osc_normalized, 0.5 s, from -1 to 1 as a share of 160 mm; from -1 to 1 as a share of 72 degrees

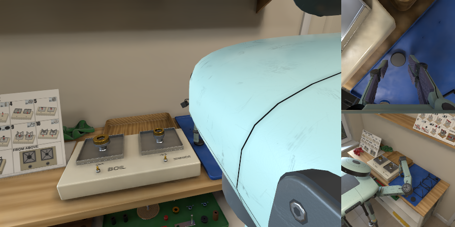R 666 22 52, 0 0 -100, 74 -67 0, 50. Base. Camera 6 233 443, 91 -13 -39, -15 -99 -4

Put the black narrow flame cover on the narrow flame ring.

[0.001, 0.009, -0.131, 0.000, 0.000, 0.000, 0.16, 0.000, 0.000, 0.000]
